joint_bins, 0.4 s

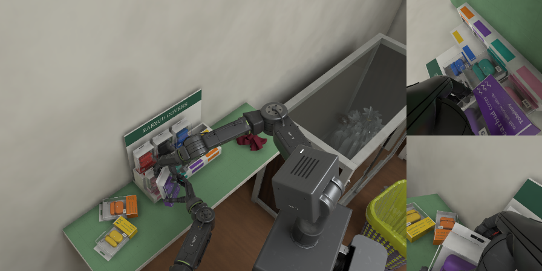R joints 81 51 -91 106 57 -50 66, 566 -134 1061, -1 27 -96, 99 11 2, 47, tips 12 10 104, 17 70 105, 4 70 105, -11 70 102, -23 71 92. L joints 47 5 -89 86 -38 -54 9, 543 -142 991, 97 16 -18, -17 98 -3, 81, tips 13 13 102, 17 -89 104, 4 -84 106, -10 -84 102, -24 -88 86. Torso joints 834. Base. Camera 93 479 2207, 30 -57 -76, -87 -49 3

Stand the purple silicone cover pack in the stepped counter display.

127 128 128 128 128 128 128 110 128 132 128 128 123 128 128 123 128 128 123 128 128 123 128 128 128 128 128 128 128 128 229 128 128 128 128 128 128 128 128 128 128 128 128 128 128 128 128 128 128 128
